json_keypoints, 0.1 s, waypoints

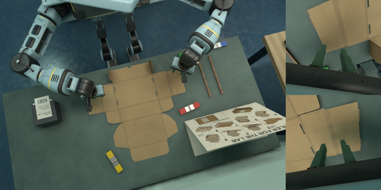R 522 -192 863, 0 8 -100, -4 -100 -8, 36. L 506 257 882, -3 -9 -100, -54 -83 9, 36. Base. Camera 805 -29 1986, -20 6 -98, 26 97 1
{"right": {"points": [522.0, -201.4, 982.8, 523.1, -164.0, 865.4, 520.9, -219.6, 860.9]}, "left": {"points": [509.0, 267.9, 1001.0, 490.4, 233.9, 884.0, 520.9, 280.6, 879.0]}, "base": [0.0, 0.0, 0.000]}

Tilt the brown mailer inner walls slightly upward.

{"right": {"points": [523.3, -254.3, 980.2, 524.1, -214.6, 863.6, 521.9, -270.1, 858.0]}, "left": {"points": [529.1, 295.3, 983.7, 520.3, 255.3, 867.5, 535.5, 308.9, 861.4]}, "base": [-0.1, 0.5, 0.000]}
